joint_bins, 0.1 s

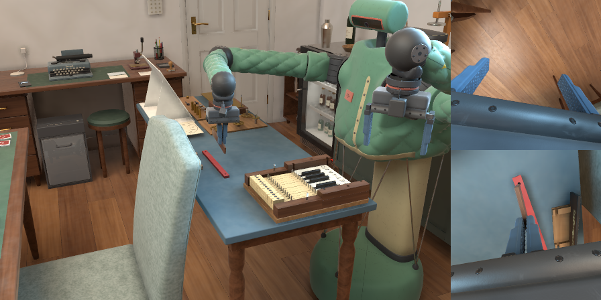R joints 97 22 -90 98 -86 91 -8, 760 65 945, 5 -1 -100, 99 -11 5, 5. L joints 149 82 -122 91 97 -116 48, 598 752 1165, 0 0 -100, -64 77 0, 110. Torso joints 524. Camera 1269 1499 1557, -31 -86 -39, -94 35 -2

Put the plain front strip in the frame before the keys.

128 124 128 133 127 128 135 0 128 128 128 128 128 128 128 255 128
